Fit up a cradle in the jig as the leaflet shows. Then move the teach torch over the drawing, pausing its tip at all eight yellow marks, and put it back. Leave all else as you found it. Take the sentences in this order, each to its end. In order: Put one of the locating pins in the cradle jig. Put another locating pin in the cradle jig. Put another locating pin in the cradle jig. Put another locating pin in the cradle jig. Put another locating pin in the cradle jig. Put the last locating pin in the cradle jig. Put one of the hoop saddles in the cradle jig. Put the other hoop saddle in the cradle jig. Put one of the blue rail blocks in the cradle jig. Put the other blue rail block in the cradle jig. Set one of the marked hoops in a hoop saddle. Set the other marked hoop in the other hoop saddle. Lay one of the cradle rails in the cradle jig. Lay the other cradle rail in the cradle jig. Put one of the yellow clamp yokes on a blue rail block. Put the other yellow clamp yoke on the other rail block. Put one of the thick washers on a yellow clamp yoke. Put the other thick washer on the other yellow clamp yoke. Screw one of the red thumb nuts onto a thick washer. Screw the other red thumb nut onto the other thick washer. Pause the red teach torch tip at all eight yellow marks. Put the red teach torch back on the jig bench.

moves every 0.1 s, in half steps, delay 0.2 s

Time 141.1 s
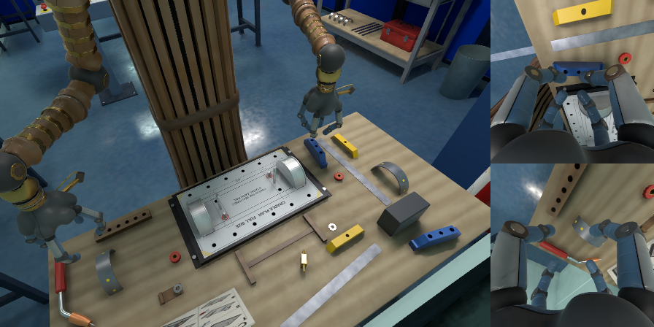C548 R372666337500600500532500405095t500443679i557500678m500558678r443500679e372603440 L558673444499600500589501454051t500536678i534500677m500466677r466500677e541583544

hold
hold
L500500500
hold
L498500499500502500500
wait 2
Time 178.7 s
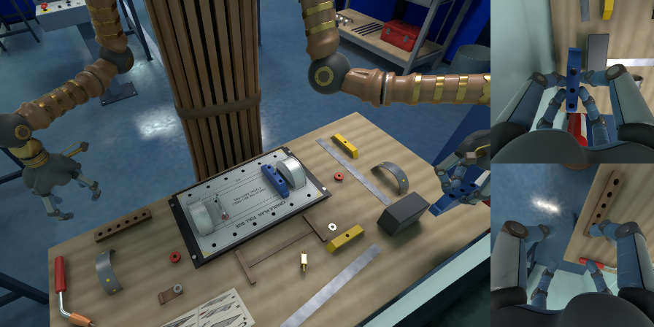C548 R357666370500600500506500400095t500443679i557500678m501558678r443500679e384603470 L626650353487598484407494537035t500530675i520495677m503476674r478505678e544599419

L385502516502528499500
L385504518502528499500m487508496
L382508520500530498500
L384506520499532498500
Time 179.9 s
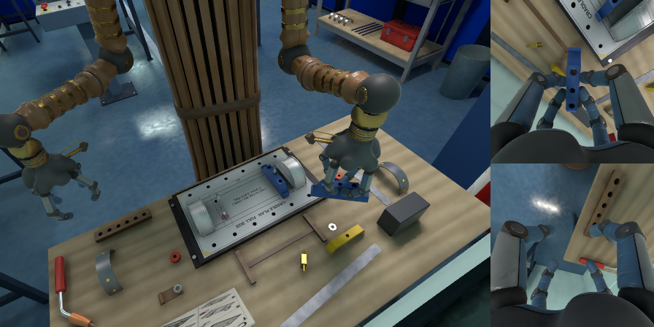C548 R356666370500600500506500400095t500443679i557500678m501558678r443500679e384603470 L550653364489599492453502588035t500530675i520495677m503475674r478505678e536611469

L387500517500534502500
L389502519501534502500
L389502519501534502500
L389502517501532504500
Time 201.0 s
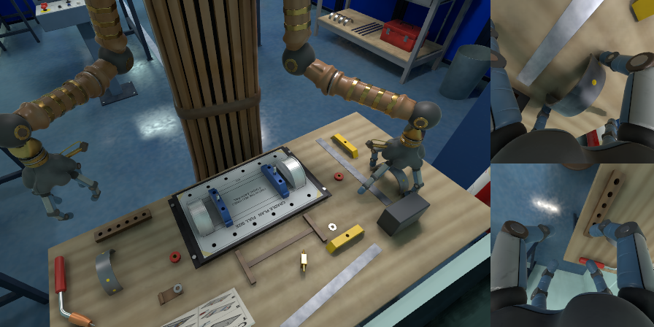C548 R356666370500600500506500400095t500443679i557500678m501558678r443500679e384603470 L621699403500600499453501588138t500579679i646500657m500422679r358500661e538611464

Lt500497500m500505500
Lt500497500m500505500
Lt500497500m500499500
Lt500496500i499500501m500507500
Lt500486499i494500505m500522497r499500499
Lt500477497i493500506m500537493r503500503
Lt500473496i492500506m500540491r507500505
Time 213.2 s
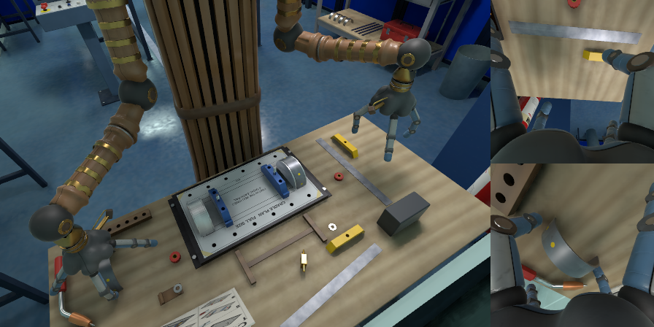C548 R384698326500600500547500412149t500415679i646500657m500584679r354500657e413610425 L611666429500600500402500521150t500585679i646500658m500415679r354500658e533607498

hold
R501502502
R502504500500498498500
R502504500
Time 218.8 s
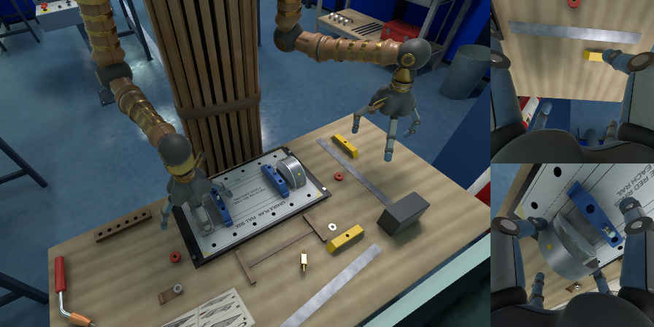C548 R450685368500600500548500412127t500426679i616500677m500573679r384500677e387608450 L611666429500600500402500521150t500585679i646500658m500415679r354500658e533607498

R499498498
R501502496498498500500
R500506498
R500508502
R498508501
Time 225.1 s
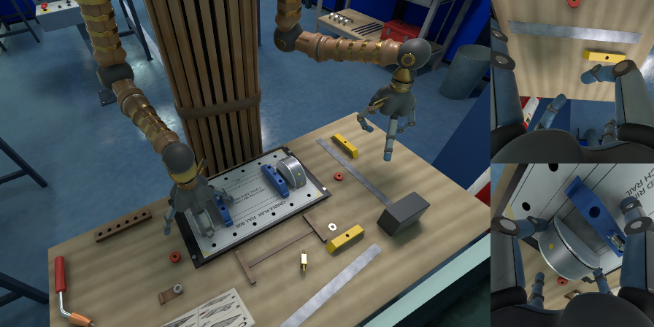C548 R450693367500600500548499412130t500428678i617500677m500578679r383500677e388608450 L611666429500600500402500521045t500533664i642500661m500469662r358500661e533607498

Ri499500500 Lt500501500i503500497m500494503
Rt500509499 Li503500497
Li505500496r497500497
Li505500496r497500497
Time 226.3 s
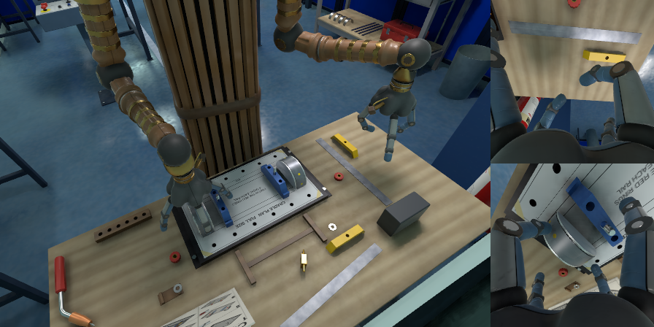C548 R450681367501600499548499412121t500437677i616500677m500578679r383500677e387608451 L611666429500600500402500521043t500531663i646500658m500469663r360500663e533607498

R393480510502528500500t500484501i521500487r480500488e457482543
R385490508500532500500t500490500i515500489r485500489e461480544
R384494504500534500500t500495500i510500492r490500492e473482545
R385494502502538500500r493500494e484486541 L498500500
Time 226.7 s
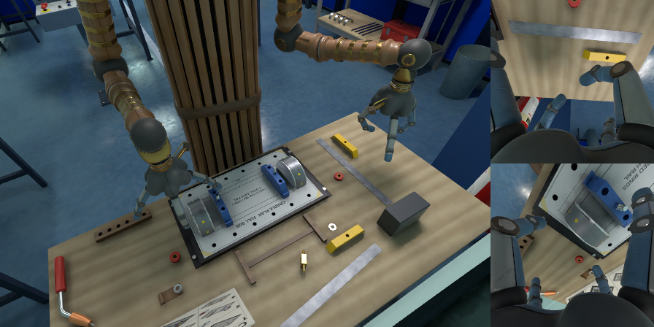C548 R432672368501600499532499405145t500419679i638500665m500584679r363500665e379604460 L611666429500600500402500521043t500531663i646500658m500469663r360500663e533607498

R387490502500538500500t500499500i503500497 L493506494500492500500
R386490504500538502500t500499500i505500496 L486514489500484500500
R386488504500540502500r499500499 L482516488500478500500
R384488506501540502500i505500496 L482518488500474500500
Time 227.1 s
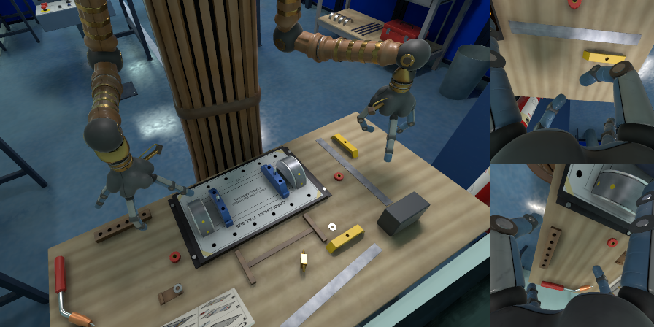C548 R406670368501600499504499400149t500416679i640500663m500585679r355500658e377601469 L610667428500600500401500517043t500531663i646500658m500469663r360500663e532607497

R386490506501536502500i505500496e507498514 L483518486500472500500
R388490505500534502500i503500497e506500508 L483516486500472500500
R392490504500532502500e510504500 L484516488500472500500
R399492503500528502500i502500498e511506490 L486516489498472500500
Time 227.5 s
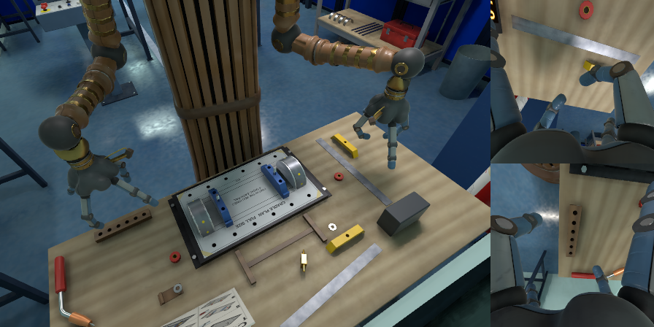C548 R381668369500600500474500403149t500416679i645500658m500585679r354500658e379601473 L606671425500600500400500497043t500531663i646500658m500469663r360500663e530607496

R416494501500520502500e507506487 L487516487498472500500
R436496502500514502500 L487514487500474500500
R465496502 L489514487500474500500
R489498502 L488514489500472500500
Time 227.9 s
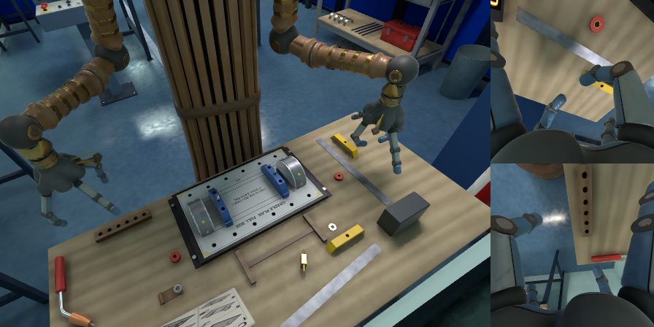C548 R360667369501600500457500410149t500416679i644500660m500585679r354500658e381602470 L603675422500600500403500475043t500532663i646500658m500469663r360500663e529608495

L488514489500472500500
L486514489500474500500
L486516491500474500500
L484516488498472500500
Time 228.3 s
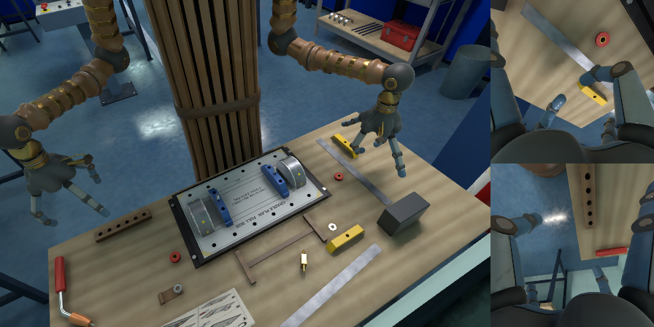C548 R357666369500600500455500411149t500416679i644500659m500585679r354500658e381602470 L601678419500600501410501457043t500532663i646500658m500469663r360500663e528608493

L485518486498472500500
L485520486500474500500
L485520484500478500500
L487518487500480500500
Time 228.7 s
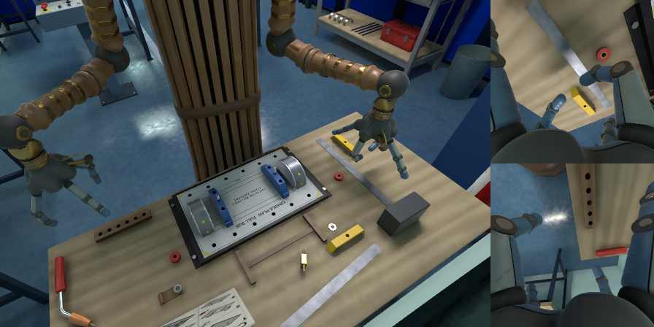C548 R357666369500600500455500411149t500416679i644500659m500585679r354500658e381602470 L597681416501600500421501438043t500531663i646500658m500469663r360500663e526608492

L491510494500488500500
hold
hold
L501520496498498501500
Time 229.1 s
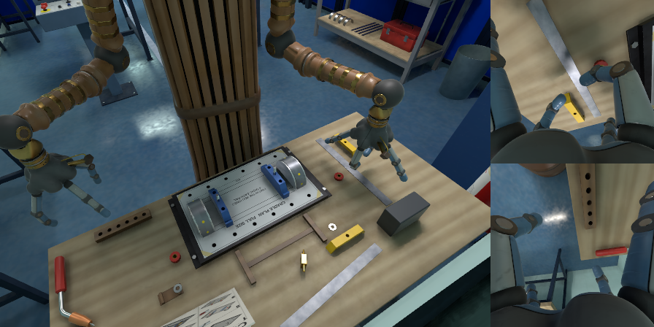C548 R357666369500600500455500411149t500416679i644500659m500585679r354500658e381602470 L594685413501600501431501428043t500531663i646500658m500469663r360500663e525609491

L500544490498496501500
L500558492
L498560500
L497552503
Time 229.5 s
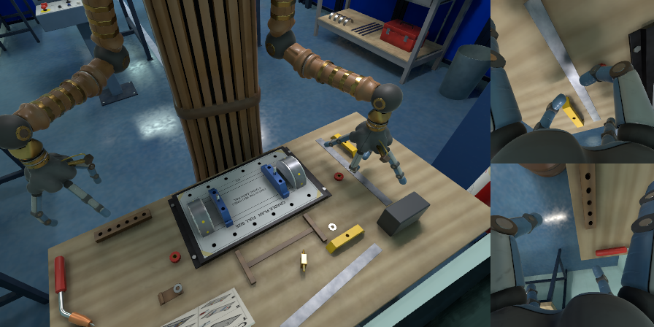C548 R357666369500600500455500411149t500416679i644500659m500585679r354500658e381602470 L594692411500600500432500426043t500532663i646500658m500469663r360500663e526609488

L499538504
L500520502
hold
hold
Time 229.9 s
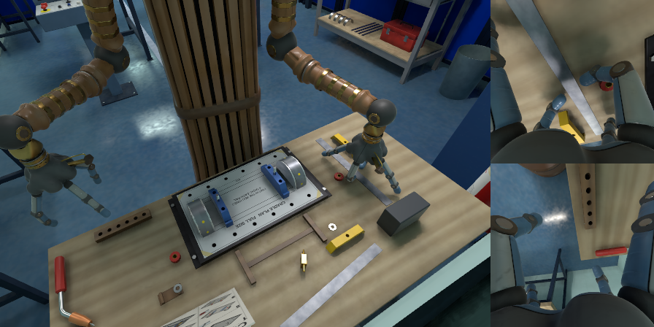C548 R357666369500600500455500411149t500416679i644500659m500585679r354500658e381602470 L594702412500600500432500426043t500531663i646500658m500469663r360500663e526609487

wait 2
L500500502
L500502502
hold
L501502502
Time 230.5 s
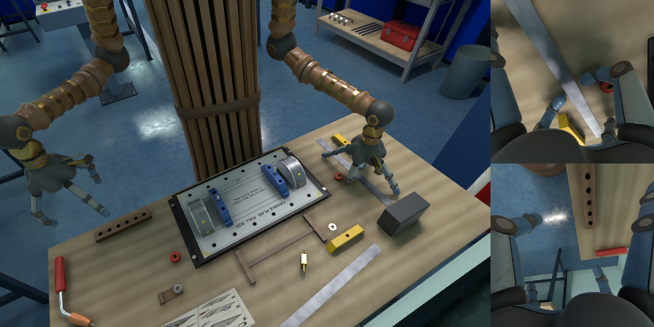C548 R357666369500600500455500411149t500416679i644500659m500585679r354500658e381602470 L594702411500600500432500426043t500532663i646500658m500469663r360500663e526609487

L501502502
L500502502
L500502502
L500504502
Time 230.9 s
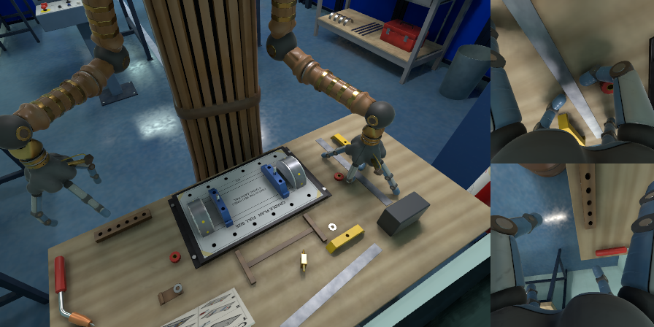C548 R357666369500600500455500411149t500416679i644500659m500585679r354500658e381602470 L594703411500600500432500426043t500531663i646500658m500469663r360500663e526609487

hold
hold
L501500502
hold
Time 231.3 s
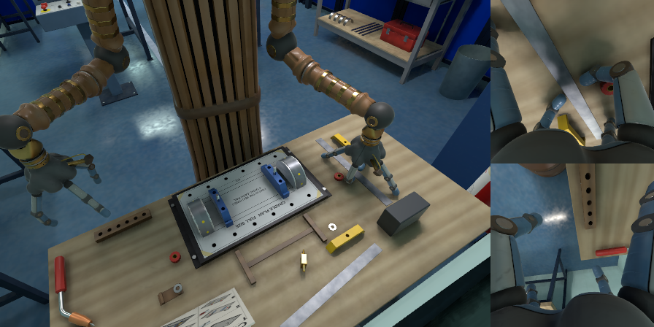C548 R357666369500600500455500411149t500416679i644500659m500585679r354500658e381602470 L594704411500600500432500426043t500531663i646500658m500469663r360500663e526609487

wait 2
L500500502
L500502502
hold
L500504502
Lt500501500
L500502502
Lr493500494
Lm500499501
Lr495500495
Lr498500498
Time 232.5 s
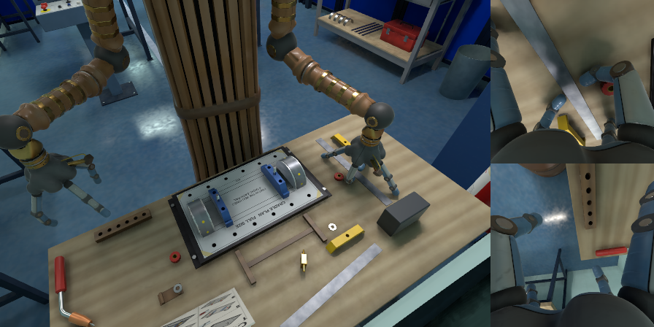C548 R357666369500600500455500411149t500416679i644500659m500585679r354500658e381602470 L594704411500600500432500426043t500532662i646500658m500469662r357500660e526609487

hold
Lt500495501m500504501
L501504502
L501506502t500495500m500505500
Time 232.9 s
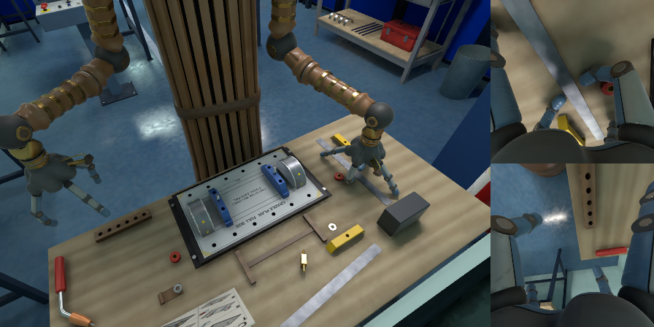C548 R357666369500600500455500411149t500416679i644500659m500585679r354500658e381602470 L594704411500600500432500426042t500530663i646500658m500469662r353500657e526609487

Lt500496500m500505500
Lt500496500m500499500
Lt500496501m500498501
Lt500496501
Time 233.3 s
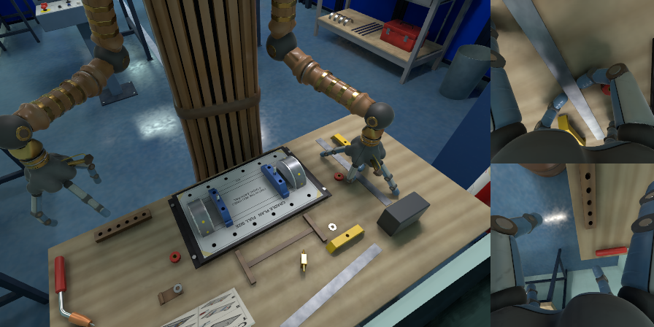C548 R357666369500600500455500411149t500416679i644500659m500585679r354500658e381602470 L594704412500600500432500426030t500523662i646500658m500474662r353500657e526609487

L500506502t500499499i500500501m500503499r501500501
Lt500495495i495500505m500513493r506500505
Lt500490492i493500506m500521487r507500506
Lt500487491i491500508m500522486r508500506
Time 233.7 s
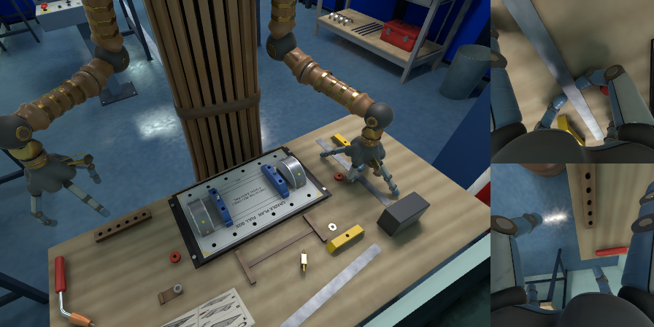C548 R357667369500600500455500411149t500416679i644500659m500585679r354500658e381602470 L594704411500600500432500427029t500522661i645500658m500473661r355500659e526609487

Li492500506r508500506
Li492500506r508500506
Lt500486490i492500506m501521486r508500506
L501506502
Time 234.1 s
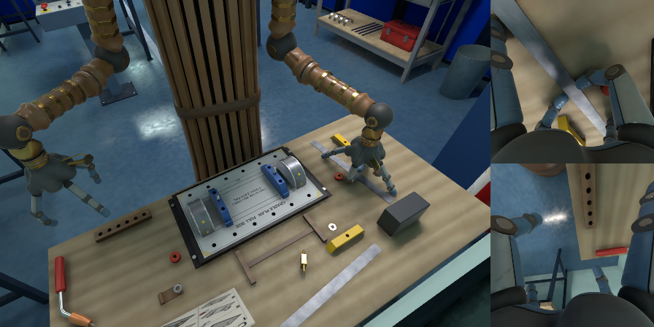C548 R357666369500600500455500411149t500416679i644500659m500585679r354500658e381602470 L594704411500600500432500427026t500521662i639499663m499476661r360500663e526609487

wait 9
L501500502
hold
L501500502i492501506m503520485r508500506
L500498502
L500496502
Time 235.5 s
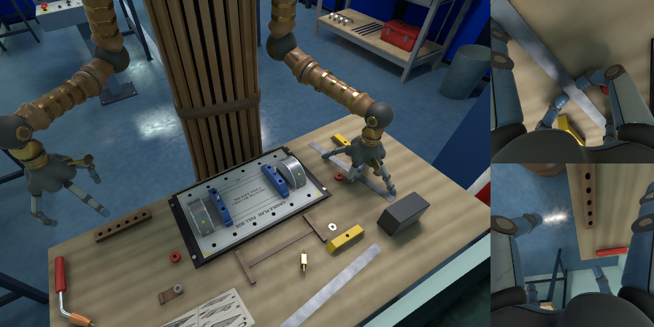C548 R357666369500600500455500411149t500416679i644500659m500585679r354500658e381602470 L594704411500600500432500427026t500521662i638499664m499476662r362500664e526609487

L501496502t500485489i492501506m501521485r508500506
L502496500r508500505
Lr508500505
L502496500r508500505
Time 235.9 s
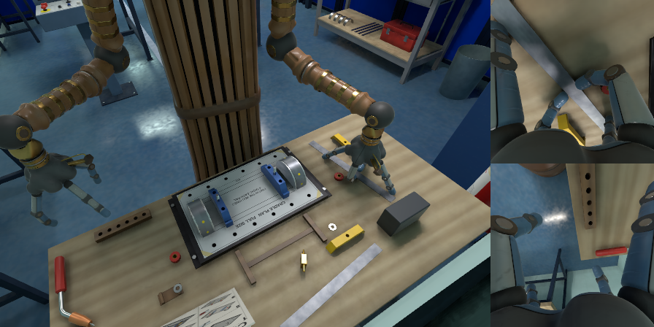C548 R357666369500600500455500411149t500416679i644500659m500585679r354500658e381602470 L594703412500600500432500427025t500521663i635499667m501476662r366500667e526609487

L502494500t500485488r508500505
L500494502r508500505
L500494502r508500504
L500494502
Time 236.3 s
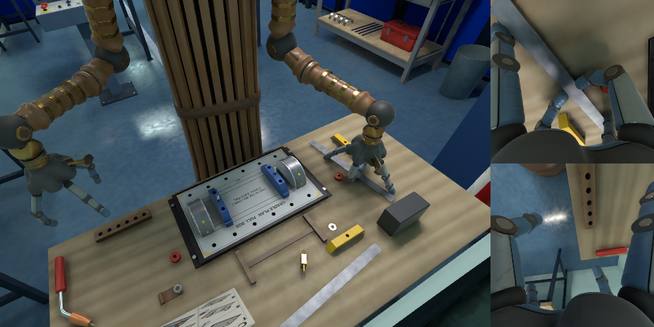C548 R357666369500600500455500411149t500416679i644500659m500585679r354500658e381602470 L594702411500600500432500426025t500521663i632499669m501476662r370500670e526609487

L500492502m499521484r506500503
L500490502r507500504
L500490502
hold
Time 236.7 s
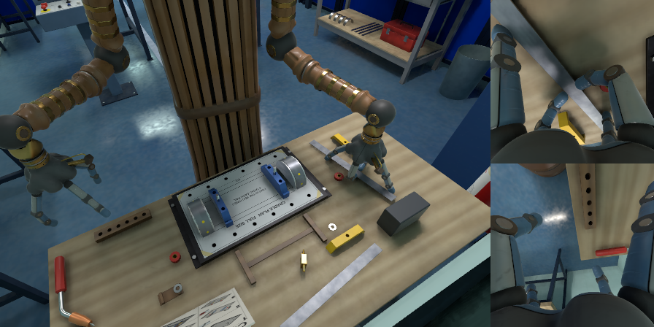C548 R357666369500600500455500411149t500416679i644500659m500585679r354500658e381602470 L594701411500600500432500426025t500521663i631499670m501476662r378500674e526609488

hold
hold
L501486502
L501470502
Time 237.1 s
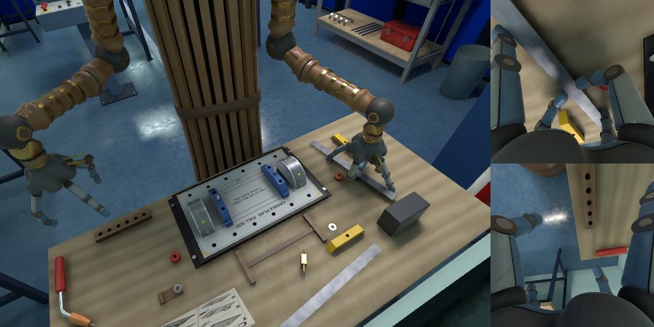C548 R357666369500600500455500411149t500416679i644500659m500585679r354500658e381602470 L594700411500600500432500426025t500521663i631499670m502476662r382500676e526609488

L500454500502502500500
L498444500502506500500
L496434493500512500500
L492426482500516500500m498521485
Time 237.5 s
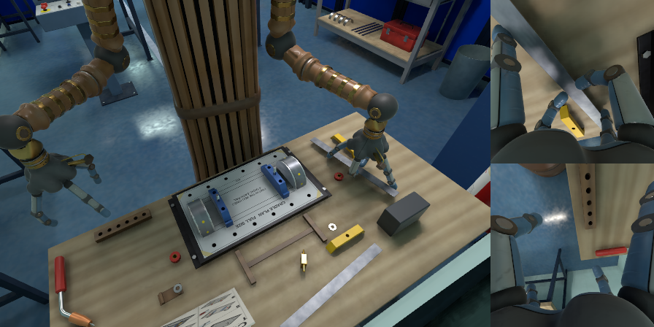C548 R357666369500600500455500411149t500416679i644500659m500585679r354500658e381602470 L594693411500600500431500427025t500521663i631499670m502476662r382500677e525609489

L484426463502520500500
L477432447502524500500
L471448432501526502500
L467466420501526502500
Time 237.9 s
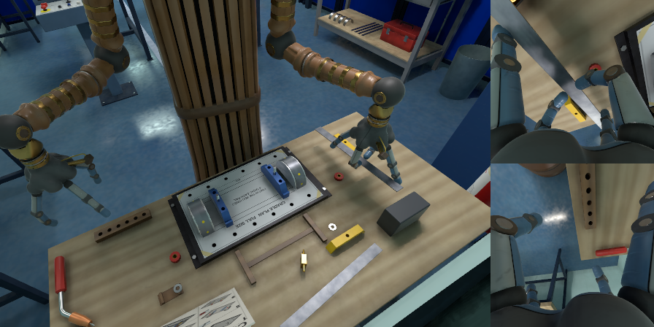C548 R357666369500600500455500411149t500416679i644500659m500585679r354500658e381602470 L591677405501600500422501438025t500521663i631499670m502476663r382500677e527609487

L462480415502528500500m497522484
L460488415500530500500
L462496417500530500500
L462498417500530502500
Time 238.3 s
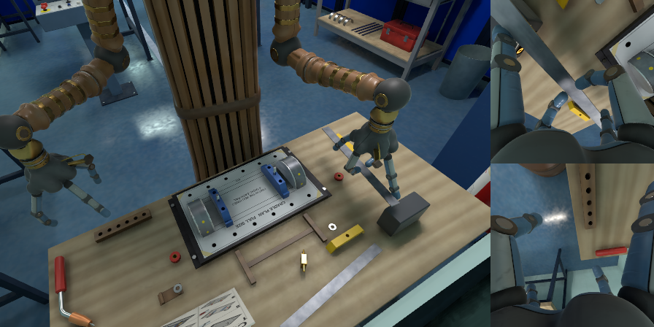C548 R357666369500600500455500411149t500416679i644500659m500585679r354500658e381602470 L583671387501600500410501456025t500521663i631499670m501476663r382500677e531611475

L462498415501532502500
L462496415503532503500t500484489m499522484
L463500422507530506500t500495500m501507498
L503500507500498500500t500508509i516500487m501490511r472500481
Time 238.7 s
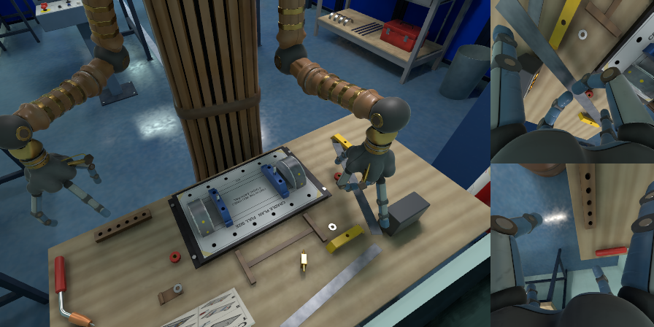C548 R357666369500600500455500411149t500416679i644500659m500585679r354500658e381602470 L575671368500600502402500479000t500509653i630500671m499492651r382500677e533611460

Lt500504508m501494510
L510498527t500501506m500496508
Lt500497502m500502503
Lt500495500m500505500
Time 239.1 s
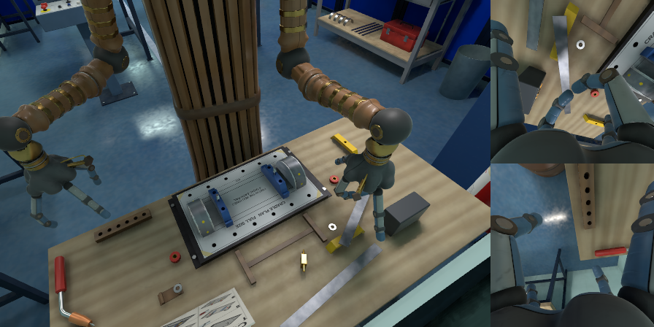C548 R357667369500600500455500411149t500416679i644500659m500585679r354500658e381602471 L574671366500600502402500481007t500513662i640500663m500486662r358500661e533611460

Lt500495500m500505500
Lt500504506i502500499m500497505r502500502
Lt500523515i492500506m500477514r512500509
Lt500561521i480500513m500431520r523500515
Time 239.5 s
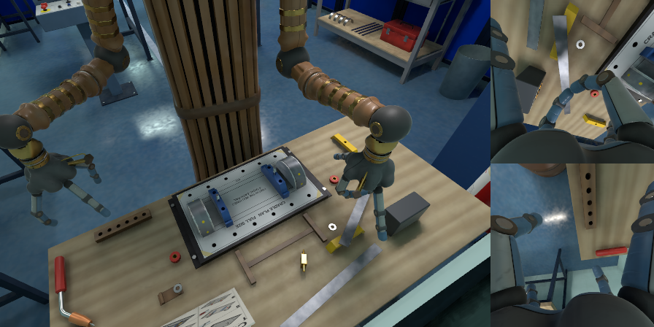C548 R357666369500600500455500411149t500416679i644500659m500585679r354500658e381602470 L574671366500600502402500481000t500508663i642500661m500490663r355500658e533611460

Lt500582511i472500515m500422513r525500515
Lt500565501i476500512m500433501r523500512
Lt500538495i486500506m500462494
Lt500518495m500480494r508500503
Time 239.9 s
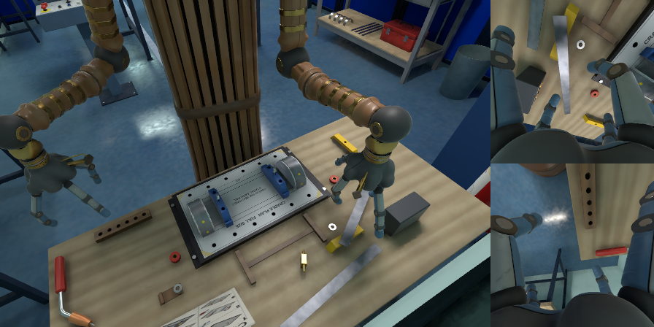C548 R357666369500600500455500411149t500416679i644500659m500585679r354500658e381602470 L574671366500600502402500481144t500583685i619500675m500419685r379500674e533611460

hold
Lt500501498i498500500m500497498r502500500
Lt500489500i493500500m500506500r507500500
Lt500486500i489500500m500512500r512500500
